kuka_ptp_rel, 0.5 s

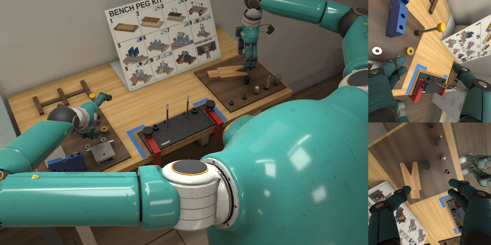R joints 77 68 -56 92 87 -92 -118, 514 -307 141, 0 0 -100, -93 38 0, 76, tips 0 -47 146, 12 46 147, -12 46 147. L joints 76 86 -80 112 -86 20 -21, 531 233 131, 51 -54 -68, 29 -63 72, 95, tips 0 57 145, 12 -55 146, -12 -55 147. Torso joints 461. Base. Camera -203 425 934, 54 -37 -75, -53 -85 3

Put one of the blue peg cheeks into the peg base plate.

R: PTP_REL {A1 0.23, A2 0.25, A3 0.19, A4 0.28, A5 0.10, A6 -0.14, A7 0.12}
R: GRIP(76.6)
L: PTP_REL {A1 9.42, A2 0.40, A3 -5.65, A4 -2.26, A5 2.78, A6 13.72, A7 -35.87}
L: GRIP(95.1)
SET_torso({t1 -1.2})
